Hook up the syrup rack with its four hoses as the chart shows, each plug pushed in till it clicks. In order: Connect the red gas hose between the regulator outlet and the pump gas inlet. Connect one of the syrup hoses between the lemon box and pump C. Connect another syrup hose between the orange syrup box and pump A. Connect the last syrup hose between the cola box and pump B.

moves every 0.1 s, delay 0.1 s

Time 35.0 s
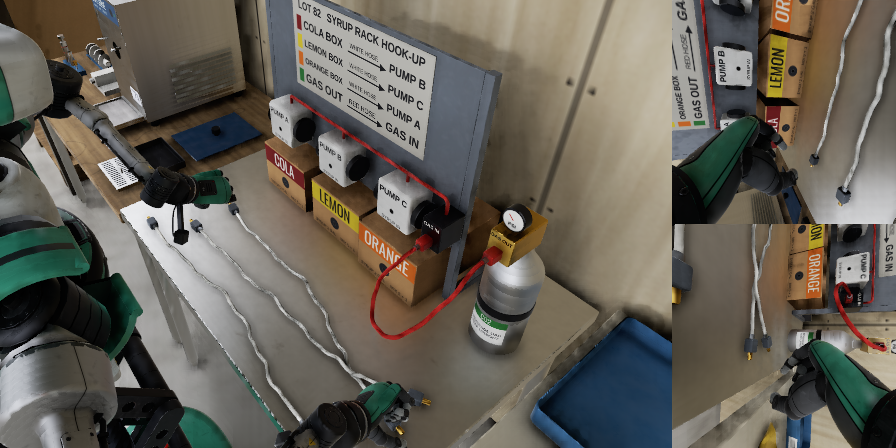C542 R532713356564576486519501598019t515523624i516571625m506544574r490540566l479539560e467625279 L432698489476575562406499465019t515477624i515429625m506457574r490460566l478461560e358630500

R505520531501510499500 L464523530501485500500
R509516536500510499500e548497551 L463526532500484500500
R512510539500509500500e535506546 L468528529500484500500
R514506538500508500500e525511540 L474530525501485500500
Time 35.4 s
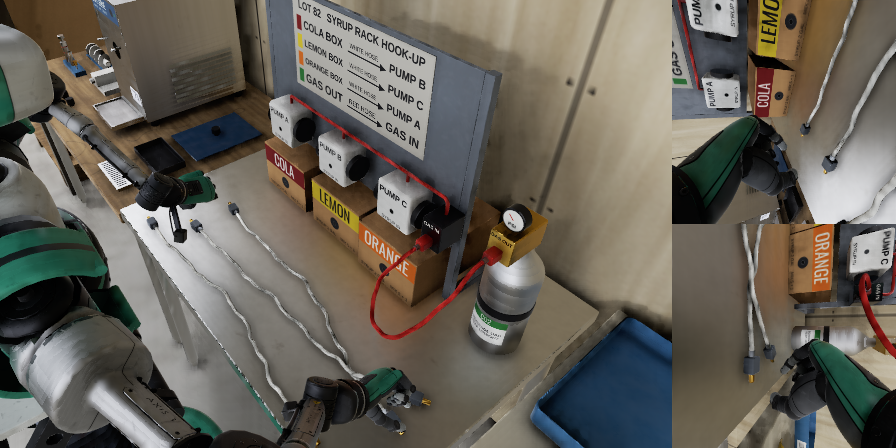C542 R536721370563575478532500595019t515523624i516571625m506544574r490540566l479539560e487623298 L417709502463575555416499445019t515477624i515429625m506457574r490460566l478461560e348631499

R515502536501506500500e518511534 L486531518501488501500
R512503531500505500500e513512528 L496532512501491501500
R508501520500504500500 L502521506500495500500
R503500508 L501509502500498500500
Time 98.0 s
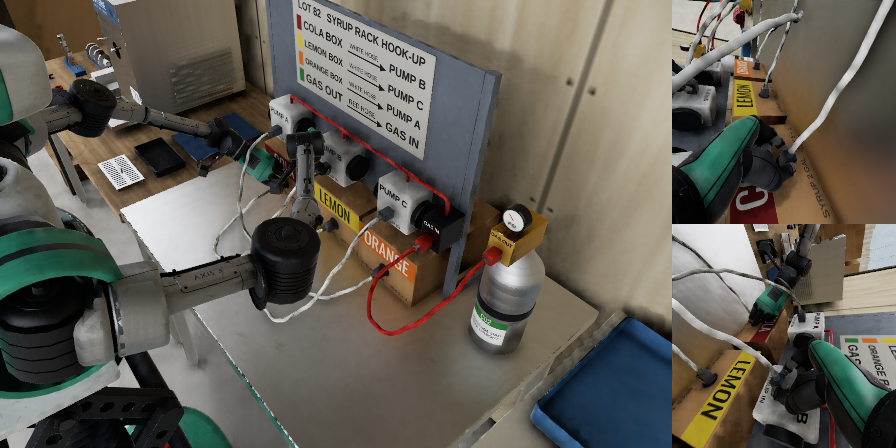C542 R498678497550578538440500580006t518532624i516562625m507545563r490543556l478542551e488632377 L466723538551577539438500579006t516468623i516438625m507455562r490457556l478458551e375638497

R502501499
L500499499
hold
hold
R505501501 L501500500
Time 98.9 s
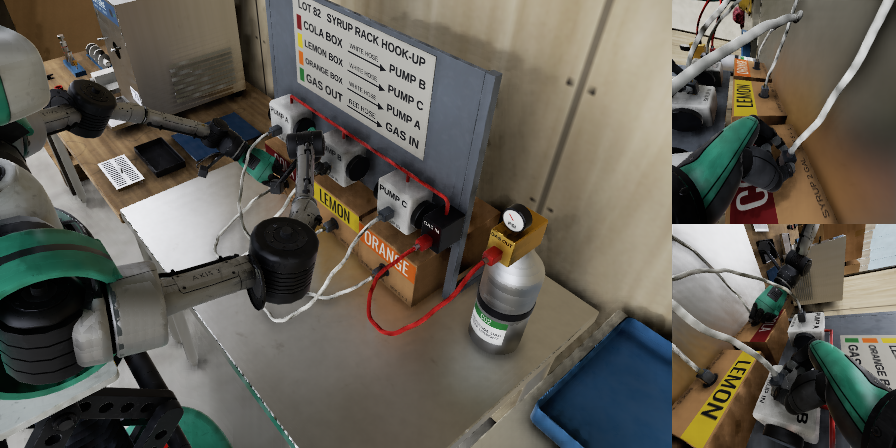C542 R499678497550578538440500580006t518532624i516562625m507545563r490543556l478542551e487632378 L466723538551577540438500579006t516467623i516438625m507455562r490457556l478458551e376639496

R515502503 L503500503
R514502502 L503500503
R515502502
hold
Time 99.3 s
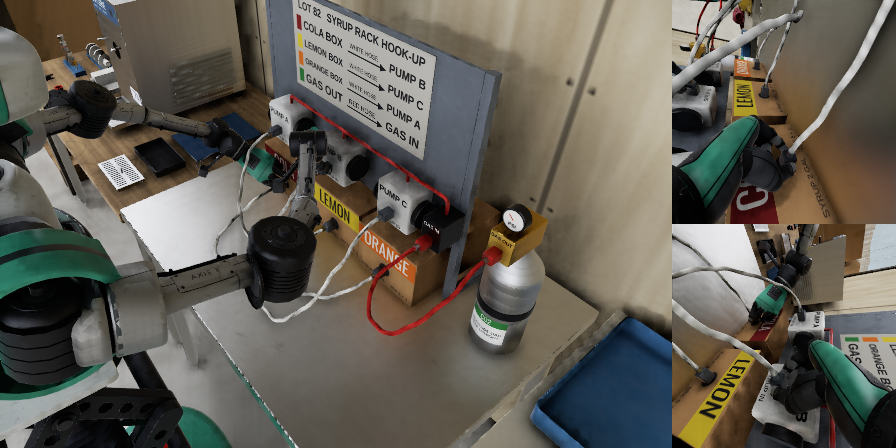C542 R499678497549578538439500579006t519532624i516562625m507545563r490543556l478542551e487632378 L466723538551577539438500579006t516467623i516438625m507455562r490457556l478458551e377639496

R514502501
R510502500 L502500502
R505503499e502497497 L501500500
R501503498e503496497 L501501500
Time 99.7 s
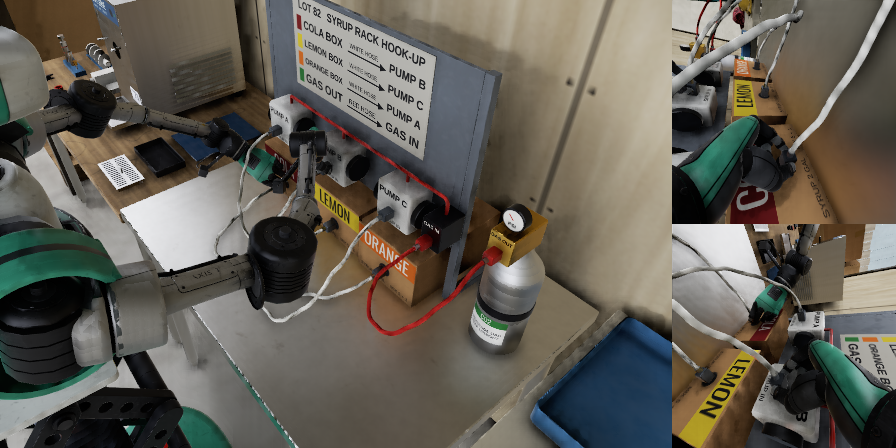C542 R499678497550578538439500580006t518533624i516562625m507545563r490543556l478542551e487632378 L466723538550577540438500579006t516468623i516438625m507455562r490457556l478458551e376638496

R498502498e502497498 L501501500
Lt506461480
hold
hold
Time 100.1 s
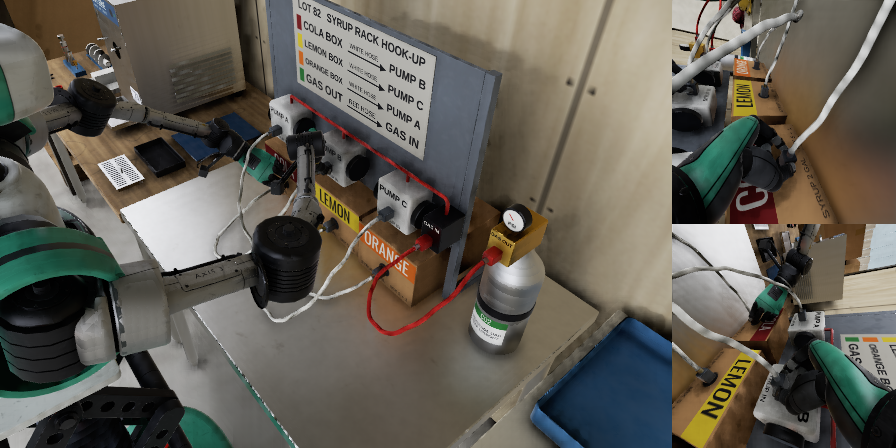C542 R499679497550578538440500580006t516533624i515563625m507545563r490543556l478542551e488631377 L466723538550577540438500579006t516468623i516438625m507455562r490457556l478458551e376638496

Rt503522492i504478492 Lt503479492i503523491
R500500499t501500500i500499500 L502500500t500500499i500501500
Rt500499500i500501500 Lt500501500i500499500
Rt501499500i500501500 Lt500501500i500498500
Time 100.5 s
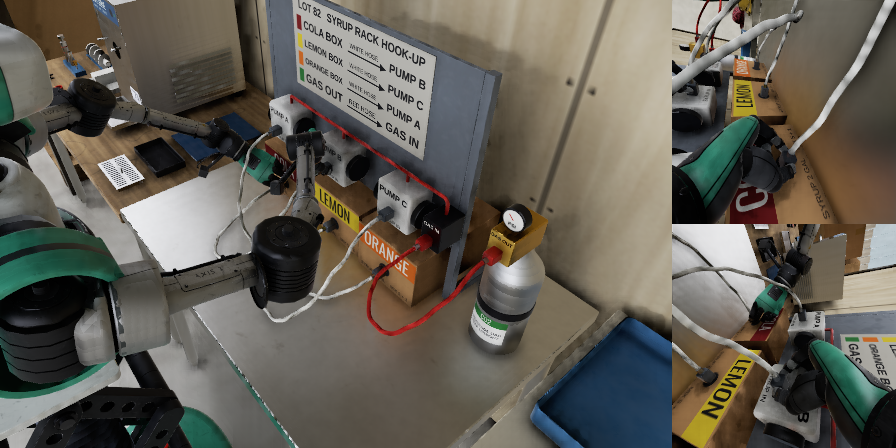C542 R499679497550578538440500580009t515530624i515565625m507545563r490543556l478542551e488631377 L467723538550577540438500579010t516470623i515437625m507455562r490457556l478458551e376638496

Rt500499499i500501499 Li500498500
Rt500498500i500502500 Lt500501500i500498500
Rt500492500i500507500m500499504r500498503l501498502 Lt500507500i501494500m500501504r500502503l500501503
Rt500493500m500500506r500499503l500499503 Lt499508500i500495500m500502507r500501503
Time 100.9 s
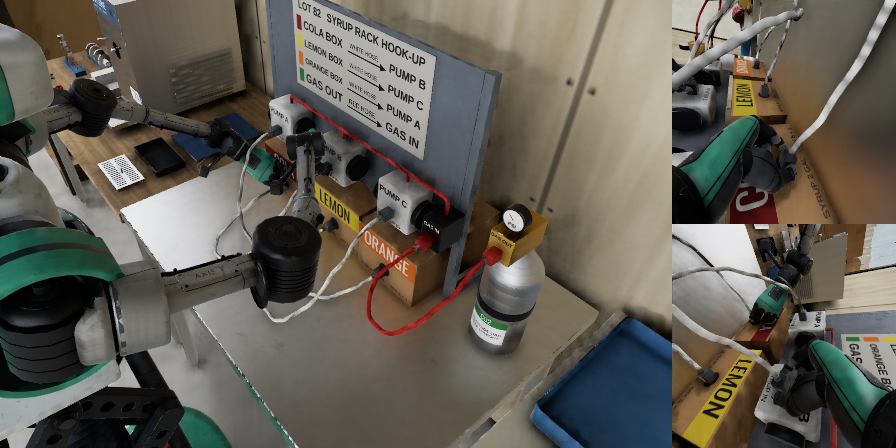C542 R499679496550578537441500580014t515527624i515568625m507544564r490543557l478541552e488631377 L467723538550577540438500578014t516473624i515433625m507455563r490457557l478459551e376638496

Rt500496500i500503500m500500506r500498506l501498506 Lt500505501m500502508r500502507l501502506
Ri500499500m499500506r500500504l500500504 Lt499501501m499500506r500501505l501501503
Rm499499505r500500502l500500502 Lm499499505r500500503
R500499501r500500502l500500502 Lt500499500m500500502r500500502l500500502
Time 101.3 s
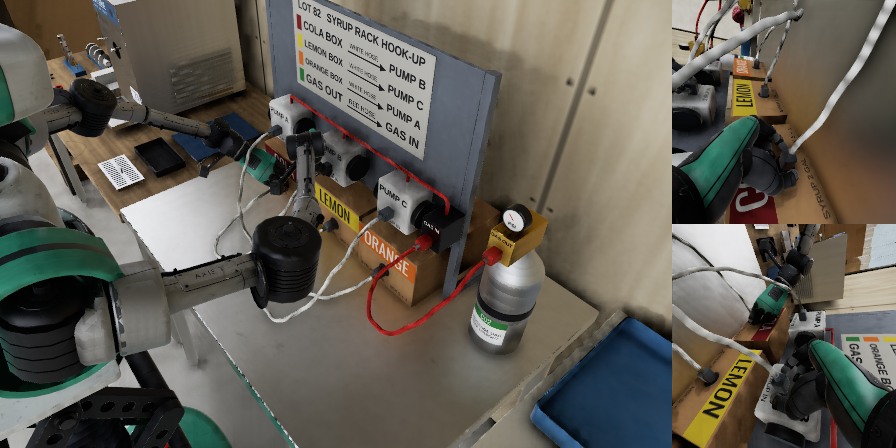C542 R499679496550578537441500580019t515523624i515571625m506543572r490541562l478540557e488631377 L467723538550577540438500578020t515478625i515430625m506457572r490459563l479460556e376638496

R501498501m500500502r500500502 L500497500m500500502r500500502
Rr500500502 L499492499
R499493499r500500502l501500501 L496486498r500500502l500500502
R497485496 L491481495r500501501
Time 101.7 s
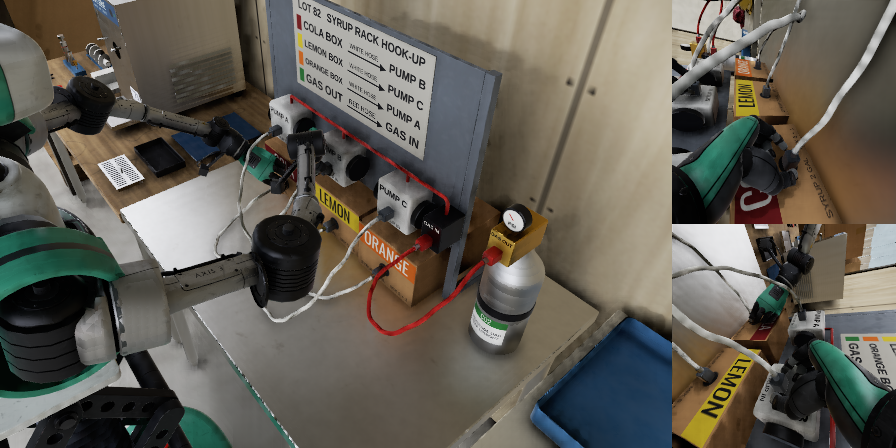C542 R499678497550578537440500580019t515523624i515571625m506543574r490541565l478540559e488631377 L466720538550577540438500578019t515477624i515429625m506457574r490459565l478461558e374636497

R492479492r500499501 L480478492l501500501
R486479488r500499501l500499501 L465480489
R479479483 L454484487
R474482476 L450490487
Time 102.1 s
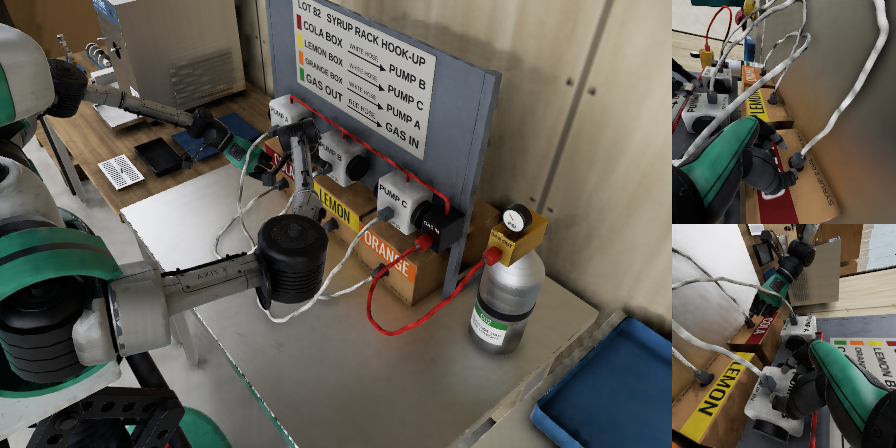C542 R493669492550578538440500580019t515523624i515571625m506543574r490540566l479539560e491627372 L453712534550577540438500578019t515477624i515429625m506457574r490460566l479461559e356627500

R472483471e512490477 L450494489
R474483469e511490477 L450496489
R475483468e509491478 L450496490
R476482466 L450498490
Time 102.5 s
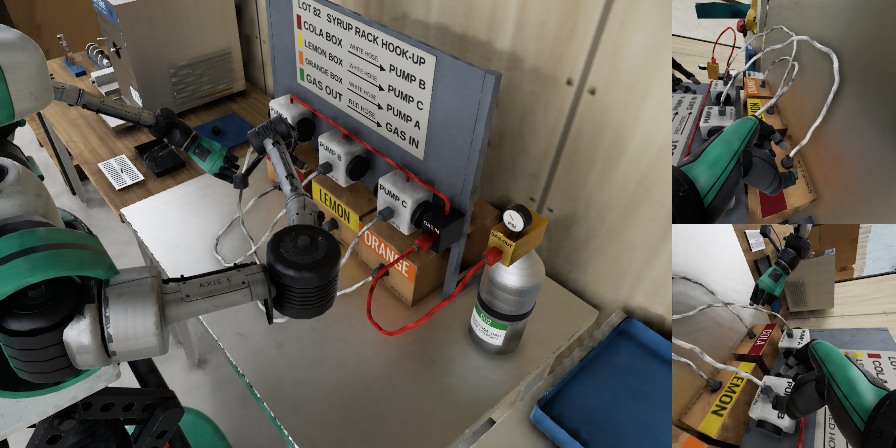C542 R482662479551578538440500580019t515523624i515571625m506543574r490540566l478539560e496623362 L432710529550577540438500578019t515477624i515429625m506457574r490460566l479461559e336623497

R478482467 L453499490
R481486471 L457500490
R487491480 L470499493
R495496491 L486500497
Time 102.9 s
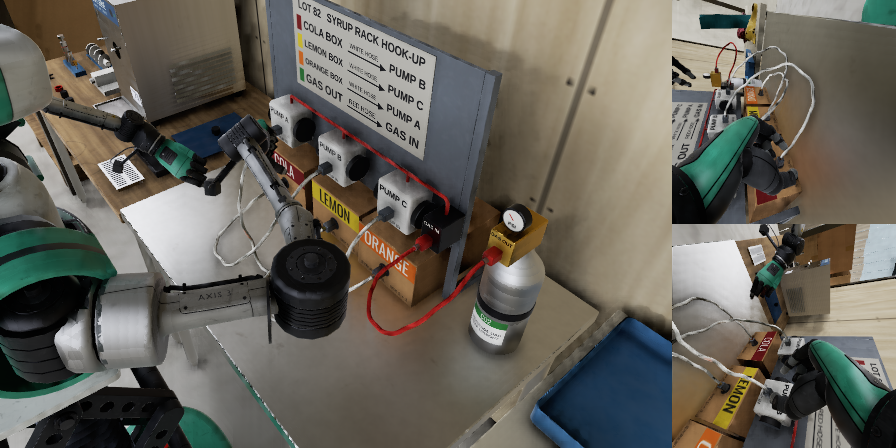C542 R474656468551578538440500580019t515523624i515571625m506543574r490540566l478539560e498621354 L415709526550576540438500578019t515477624i515429625m506457574r490460566l479461559e322622490

hold
hold
hold
L500499500
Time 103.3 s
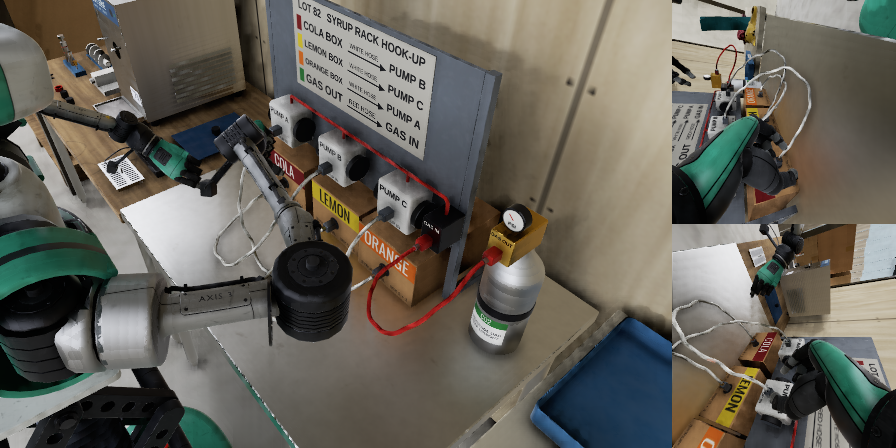C542 R474656467550578537441500580019t515523624i515571625m506543574r490540566l478539560e498621354 L414710526550577540438500579019t515477624i515429625m506457574r490460566l479461559e321622490

hold
hold
hold
hold
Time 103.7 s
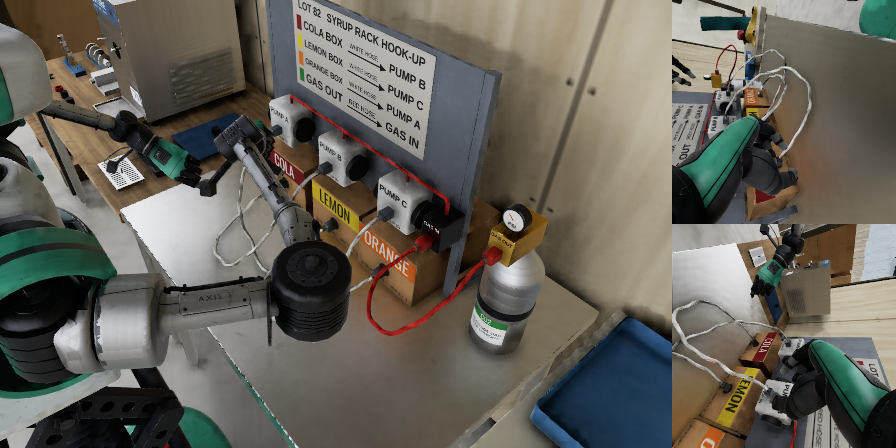C542 R474656467550578537441500580019t515523624i515571625m506543574r490540566l478539560e498621354 L414709526550577540438500578019t515477624i515429625m506457574r490460566l479461559e321622490

hold
hold
hold
hold
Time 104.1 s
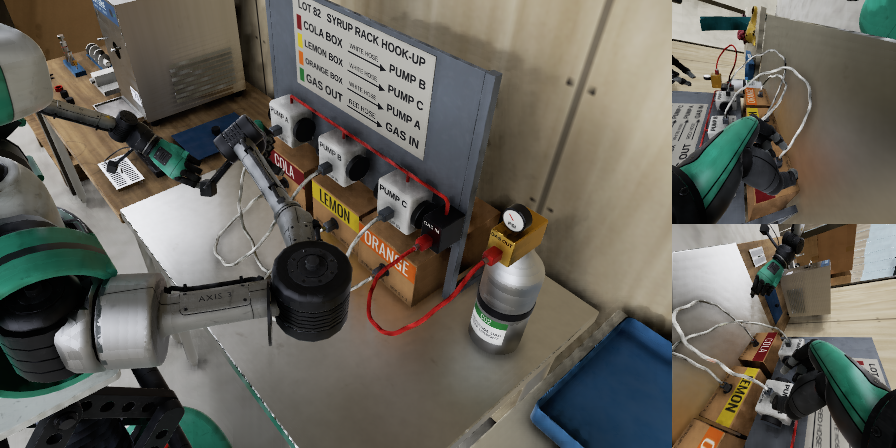C542 R474656467550578537441500580019t515523624i515571625m506543574r490540566l478539560e498621354 L414709526550577540438500578019t515477624i515429625m506457574r490460566l479461559e321622490

hold
hold
hold
hold
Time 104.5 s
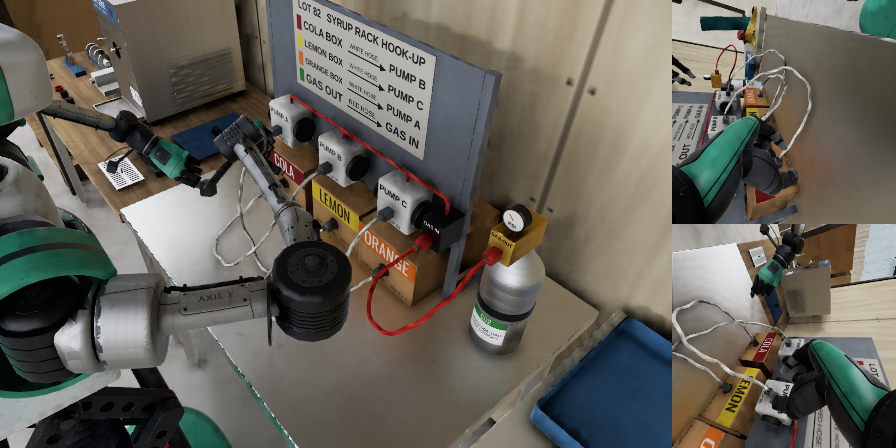C542 R474656467550578537440500580019t515523624i515571625m506543574r490540566l478539560e498621354 L414709526550577540438500578019t515477624i515429625m506457574r490460566l479461559e321622490

done
